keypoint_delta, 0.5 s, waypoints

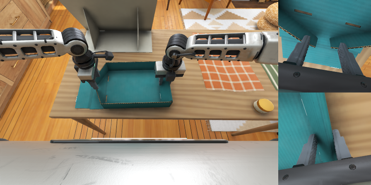R 120 482 300, 1 100 0, 100 -1 4, 31. L -189 455 291, -2 100 1, 4 1 -100, 54. Base. Head 0 63. Camera 523, 0 89 45, 100 0 0

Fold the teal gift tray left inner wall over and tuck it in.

R500501501503499500494500500 L501513498504500494504501503 B500500500 E501500
